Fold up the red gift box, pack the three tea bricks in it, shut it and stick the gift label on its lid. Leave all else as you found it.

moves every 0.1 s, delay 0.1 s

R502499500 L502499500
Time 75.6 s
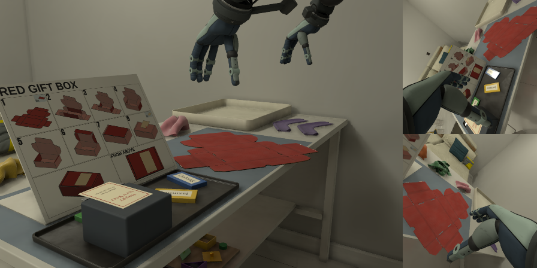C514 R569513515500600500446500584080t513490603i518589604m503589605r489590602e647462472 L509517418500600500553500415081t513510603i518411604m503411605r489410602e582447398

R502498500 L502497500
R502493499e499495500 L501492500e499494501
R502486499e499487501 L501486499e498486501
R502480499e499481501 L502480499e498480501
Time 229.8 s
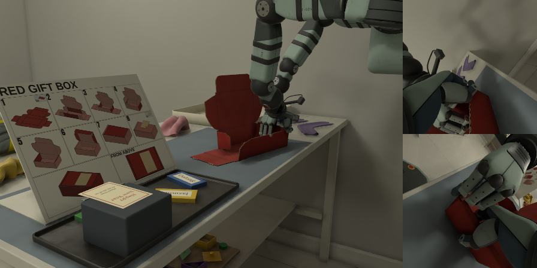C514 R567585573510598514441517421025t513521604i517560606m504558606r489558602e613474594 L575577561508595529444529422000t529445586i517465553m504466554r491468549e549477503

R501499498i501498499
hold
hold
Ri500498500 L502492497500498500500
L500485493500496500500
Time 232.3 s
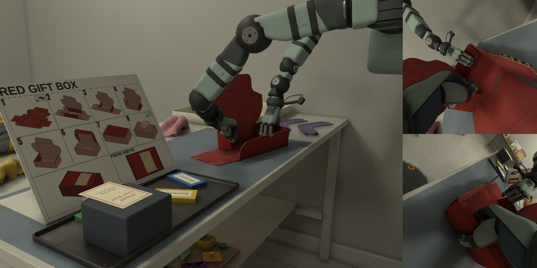C514 R567584572510598514441517421023t513521604i518557605m504557606r489558602e613474594 L525581541508595529432527432000t529445586i517465553m504466554r491468549e534496479

hold
Rt500501500i500499500
hold
L501500500r501500500
L501496501
L500492503
L499492506
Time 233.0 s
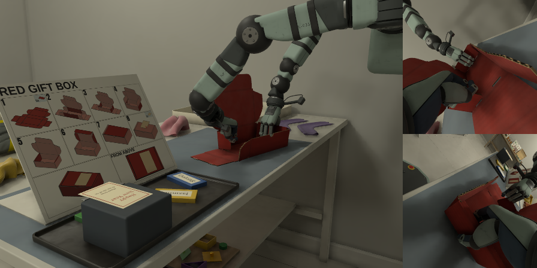C514 R567585572510598514441517421024t513521604i518558605m504557606r489558602e613474594 L525580541508595529432527432000t529445586i517465553m504466553r492468549e534495479

Rt500501500 L497495506r499500500
Ri499499500 L498500504
L499504501
L502507499
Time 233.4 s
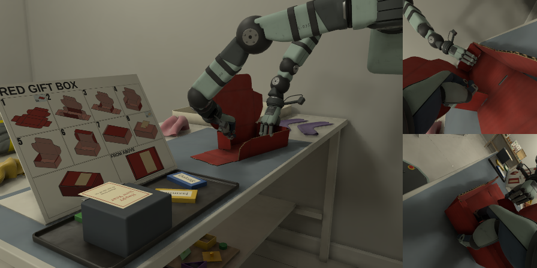C514 R567584573510598514441517421024t513521604i518558605m504557606r489558602e613474594 L523579544508595529432526432000t529445586i517465553m504466553r492468549e535497479

Ri500499500 L503506498
R501500500 L503507497
L503508498
Lm500501502
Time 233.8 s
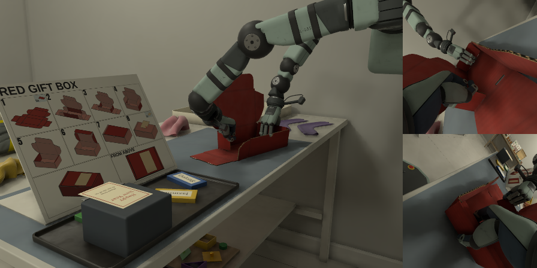C514 R567584572510598514441517421024t513521604i517558606m504557606r489558602e613474594 L524581543508595529432527432000t529445586i517465553m504466552r491468549e535499479

hold
Ri501499500
Lr501500500
Rm500497500r500497500
R501500500t500507499i500495499m500497499r500494500
R502500501t502520494i499488497m500494498r500493500 Lm501499502
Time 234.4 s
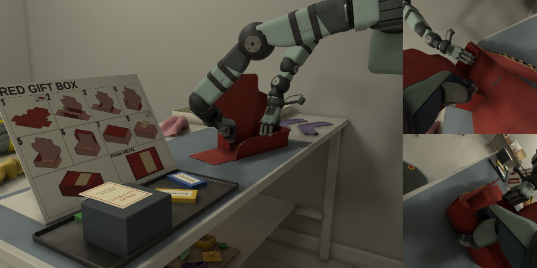C514 R567584572510598514441517421023t513521604i518558606m504557606r489558602e613474594 L524581543508595530432527432000t529445586i517465553m504467553r492468549e536500479

R503501502t503532486i499481493m500492496
R503501502501500499500t504533482i499480491m500491496
R502500500503500498500t503525486
R501500500504500497500t502525486i499479491m500493498r500498500 Lr499501500
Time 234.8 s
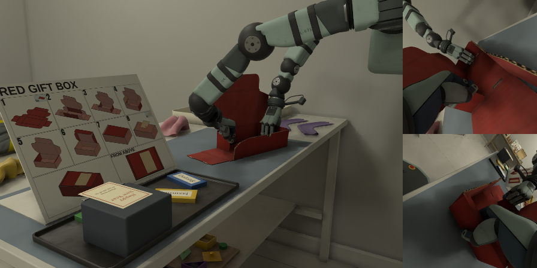C514 R568585573511598514441518421004t514534601i517552604m503549603r489551602e613474594 L524582544508595530432527432000t529445586i517465553m505466554r492468549e536500479

R501500500504500497500r500497500
R502500501504500497500t502526485i499478490m501492497 Lm499500500
Rt501527484
Rt501527485i497479491
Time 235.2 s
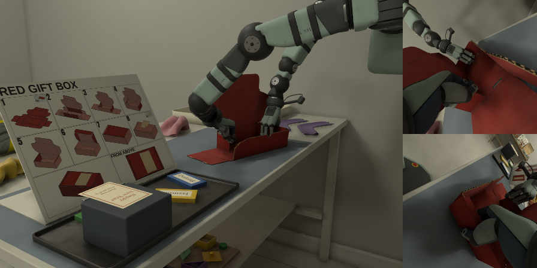C514 R568585573514597519441524423004t515533602i520551604m503548603r489548602e611472592 L524582543508595530432527432000t529445586i517465553m505466554r491469550e536500479

Rt501525486i499480491m500493497
Rt501524487i500481492 Lr500499500
Rt501525486 L502503500499501499500
R501501500t502527485i501479490m501492496 L500502504500504499500
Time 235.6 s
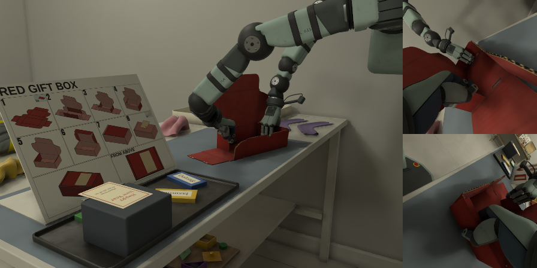C514 R568585573515597520442525423004t514533602i516550604m503549603r489548602e610472592 L524582543508595530432527432000t529445586i517465553m504466554r491469549e536500479

L495500504499506500500
R500501499t502529484i501477490m501490496r500497500 L494495501
L500488499m500501500r501500500
L512481499
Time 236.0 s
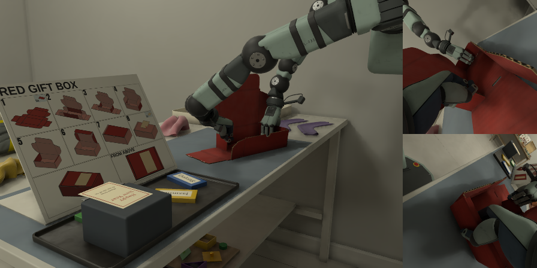C514 R568585573515597520442525423004t514532603i516550604m504548603r489547602e610472592 L522581545510595528428527436000t529445586i517465553m504466554r491468549e538508478

Rt501531483 L521477496500499500500
L526476494e495444513
L538483495500498499500m500499500e502449514
L552492496500497499500r499500500
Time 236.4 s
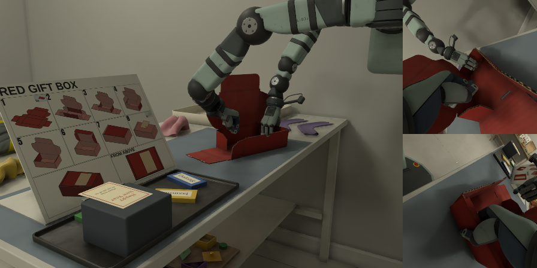C514 R568585573515597520442525423004t514532603i516549605m504547604r489545602e610472592 L528573544509595529428527435000t529445586i517465553m504467554r492468549e535488483

L561496495500496499500
L564496495500496499500
Rt500530483i501480490m500491495 L564501497500496499500
R501501500 L563508501500497499500
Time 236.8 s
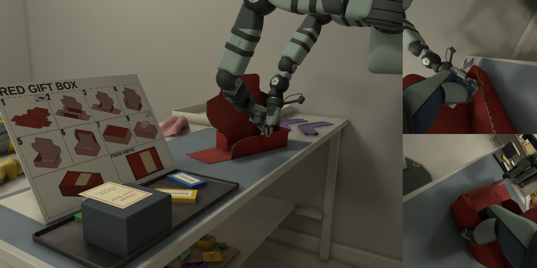C514 R568585573515597520442525423004t514532603i516549605m504547604r489545602e610472592 L552570542509595530432528432000t529445586i517465553m504466554r491468549e541471492

L554519507500498500500
L542530514500499500500
L526530517
L510520517
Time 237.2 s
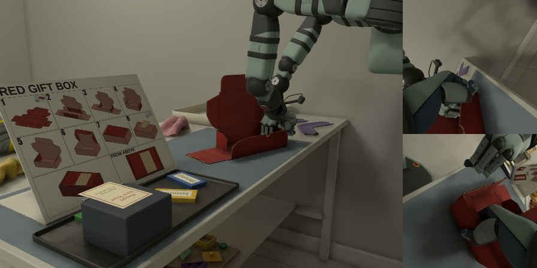C514 R568585573515597520442525423004t514532603i515549605m503547604r489545602e610472592 L575578545508595530435528429000t529445586i517465553m504466554r491468549e547476501

L500510513
L497503508
L495500505
L495500504r501500500
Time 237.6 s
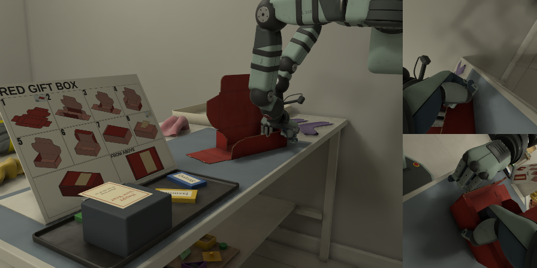C514 R568585574515597520442525423004t513532603i515549604m503547603r489545602e610472592 L577584551508595530435528429000t529445586i517465553m504466554r491468549e549482503

L495500504
Rt500530483i501479490m501490494 L495500503
hold
Lr500501500
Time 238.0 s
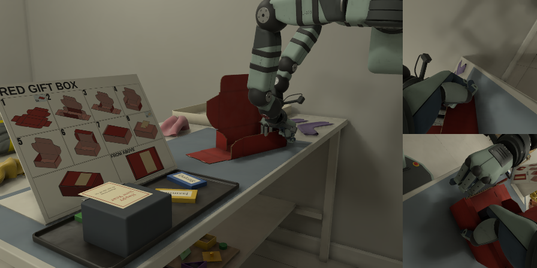C514 R568585574515597520442525423004t513532603i516549605m504547603r489545602e610472592 L575584553508595531435528430000t529445586i517465553m504466554r492468549e549483503

Rt499530484i499480491
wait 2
Rt499529484i498482491 L500496497
L504489494499501499500r500499500
Rt498528485i499482492 L507478500498499497500
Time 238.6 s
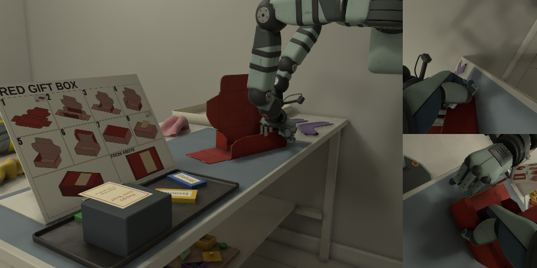C514 R568585574515597520441525423004t514531603i518549605m505547603r489545602e610472592 L575583553508595530435528430000t529445586i517465553m504466554r492469549e549482503

Rt500530483i502480490 L506467512496494495500
L501474521496492496500e499479497
L497492523e496499496
Rt500531483i499481491m499489494 L494506517
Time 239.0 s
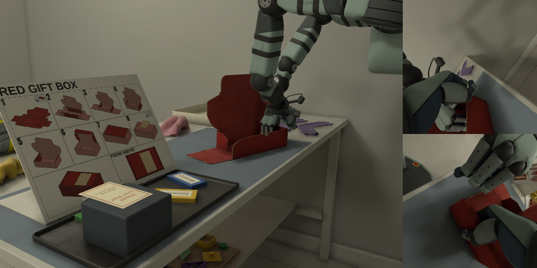C514 R568585574515597520441525423004t513531603i517549605m505547603r489545602e610472592 L577573557511596527441528425000t529445586i517465553m504466554r492468549e550472503

L496513508
L499514501
L501511499
Rt500530484i499482492m503492495 L501509499
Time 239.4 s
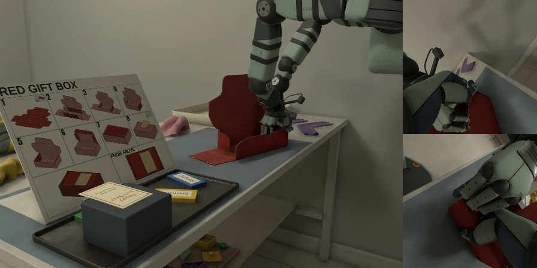C514 R568585574515597520442525423003t513531603i518549605m501546602r489545602e610472592 L576577562511596526442528424000t529445586i517465553m504466554r492468549e550478503

Rt500528486i499484493 L500510498
Rt499514495i500492497m501496498 L500513498
R500501499500499499500t501500500i501500500m499499500 L500515497m500501501
Rt500499500i501500500m499500500r500501500 L499516497
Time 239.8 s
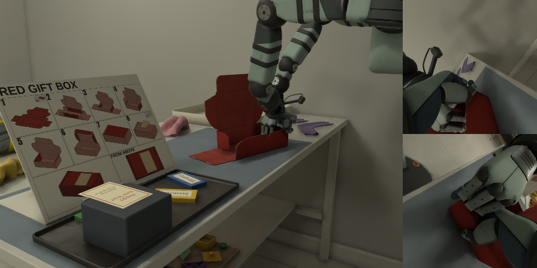C514 R568585574515597520441525423004t513531604i518549605m502546603r489545602e610472592 L576578562511595529442530424000t529445586i517465553m504466552r492468549e549480503

Ri501500500 L499515497497500500500m501501503
Rm499500499
R500500500 L499515497
Lm500500504
Rt500502499i500499499
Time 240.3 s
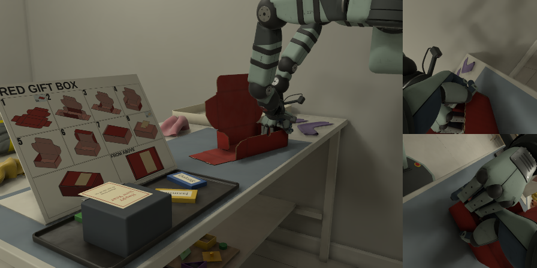C514 R568585573516597521442526422008t512528604i518551605m501547602r489545602e610473591 L576578562512595529442530425000t529445586i517465553m505466552r492468549e549481503

Lm500500505
Rt501503499
Rt501502500i499500500m502502502r500504500 Lm499500505
Rt501508498i499497499m503502502r500501500
Rt502515495i499493498m503500501
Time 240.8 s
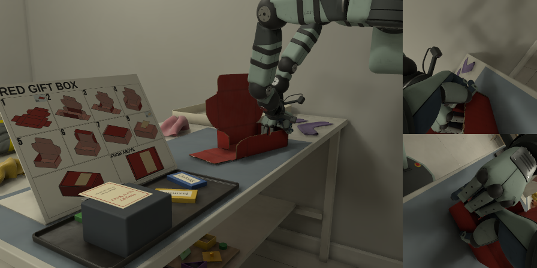C514 R568585573516597521442526422008t512528604i518551605m501547603r489546602e610473591 L576578562512595529442530425000t529445586i517465553m505466553r492468549e549481503

Rt502518493i500491497m501498499
Rt502520492i500490496m500497499
Rt504530484i499483492m500493497
Rt505532482i499481491
